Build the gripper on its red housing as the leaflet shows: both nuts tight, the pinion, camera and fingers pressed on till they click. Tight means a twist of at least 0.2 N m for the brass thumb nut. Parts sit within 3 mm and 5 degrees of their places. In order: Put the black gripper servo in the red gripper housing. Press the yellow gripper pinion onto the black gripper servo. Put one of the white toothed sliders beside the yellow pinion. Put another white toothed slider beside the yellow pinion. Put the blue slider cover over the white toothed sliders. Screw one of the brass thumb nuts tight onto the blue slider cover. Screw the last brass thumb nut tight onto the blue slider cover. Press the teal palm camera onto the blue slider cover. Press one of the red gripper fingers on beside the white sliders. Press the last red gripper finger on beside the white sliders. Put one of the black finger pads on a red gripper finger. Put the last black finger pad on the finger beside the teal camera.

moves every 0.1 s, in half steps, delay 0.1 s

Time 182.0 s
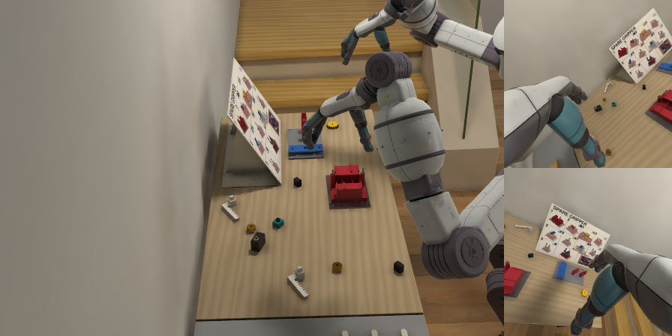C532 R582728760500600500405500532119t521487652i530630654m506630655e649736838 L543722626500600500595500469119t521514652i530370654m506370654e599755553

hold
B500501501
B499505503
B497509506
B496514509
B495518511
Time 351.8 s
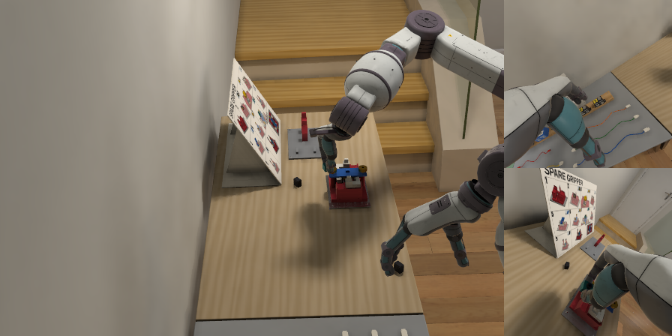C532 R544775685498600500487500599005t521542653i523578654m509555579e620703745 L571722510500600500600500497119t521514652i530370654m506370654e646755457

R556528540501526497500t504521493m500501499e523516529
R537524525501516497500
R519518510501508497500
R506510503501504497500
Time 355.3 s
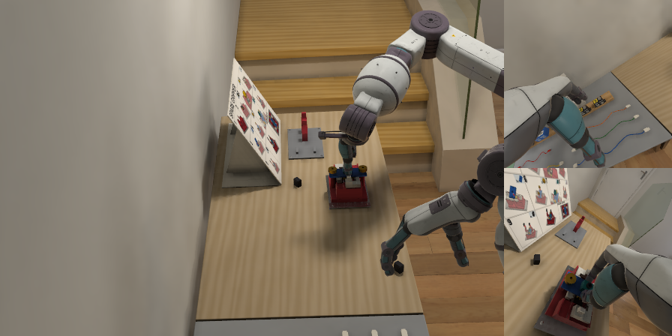C532 R558785695501600501509499600007t521541653i523581655m509556578e625706751 L571722511500600500600500497119t521514652i530370654m506370654e646755457

R500500500t500499500i500500499
Rt500497500i499501500
Ri499502500
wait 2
Rt500497500m500499506
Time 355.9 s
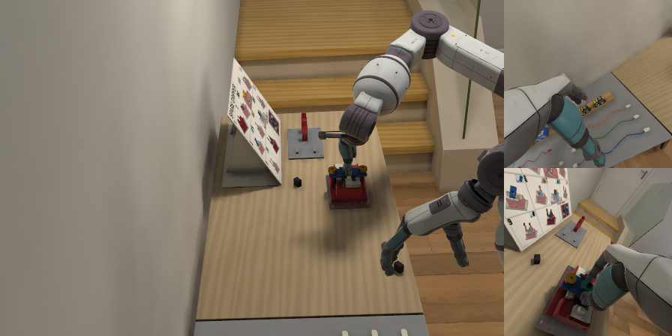C532 R558785695501600501509499600012t521538653i523583655m509556578e625706751 L571722511500600500600500497119t521514652i530370654m506370654e646755457

Rt500496500i500499500m500498509
R500494500m500498509
R500486500500498500500m500498505
R499474507500496500500m500499504
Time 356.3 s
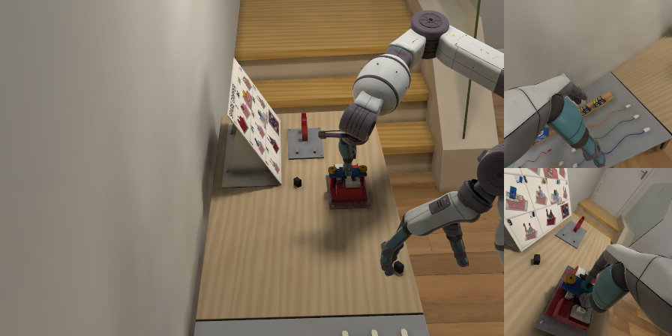C532 R558784695501600501509499600014t521534653i523583655m509554587e625706751 L571722511500600500600500497119t521514652i530370654m506370654e646755457

R497466520500492500500t501498500i500501500m500500503
R490458540500482500500m500500503
R482454558500472500500t500498500i500502500m500501502e550484536
R476452577500462500500m499501502e565488546
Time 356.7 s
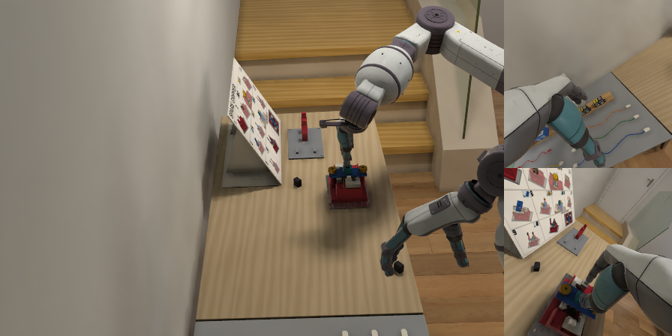C532 R556777701501600501498499600016t522532653i523584655m509553591e630704755 L571722510500600500600500497119t521514652i530370654m506370654e646755457

R474458590500456500500t500498500e575504557
R474468597500454500500
R475476599499452503500e580546561
R472488602499452503500e581558560
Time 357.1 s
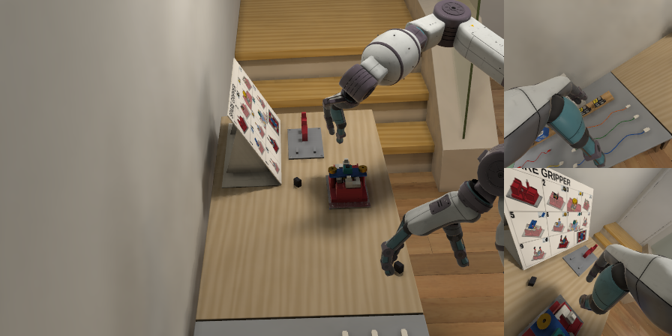C532 R550768720502600501466500594018t521531653i523585655m508554593e645704766 L571722511500600500600500497119t521514652i530370654m506370654e646755457

R470498603499452503500e578562553
R470502603499452503500e573558544
R472502607499452503500e566558537
R471504608499452503500
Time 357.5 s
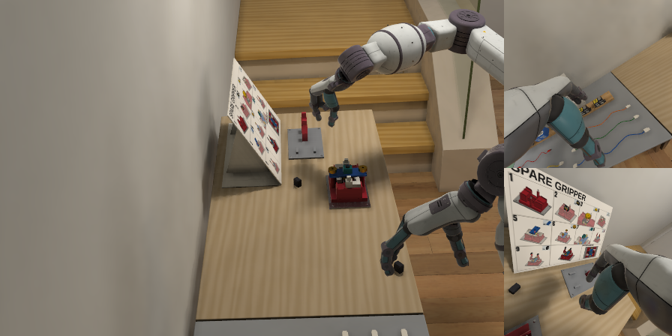C532 R544767743502600501434500575019t521530653i523585655m508554593e661716777 L571722511500600500600500497119t521514652i530370654m506370654e646755457

R471506608499452503500
R470510603497452504500
R470520599497452504500
R470530599497452504500e522512506
